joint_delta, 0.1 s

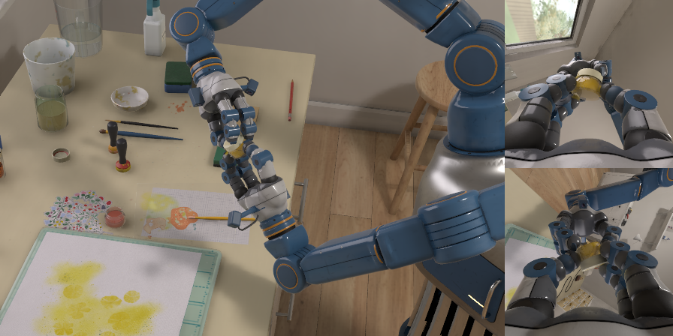R joints 60 40 32 83 19 74 -128, 464 -335 258, 17 85 -50, -4 51 86, 23, tips 0 -22 115, 17 22 117, -17 25 119. L joints -11 103 25 58 96 86 12, 465 -299 237, 4 -74 67, -7 67 74, 27, tips 0 25 116, 15 -24 117, -15 -24 118. Torso joints 179. Camera 1175 610 1142, -49 -61 -63, -80 60 5

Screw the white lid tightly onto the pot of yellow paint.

R501502501501502498497485t500502499i499497499m503494498 L499501502499500501502485t500492496i486508495m507503498
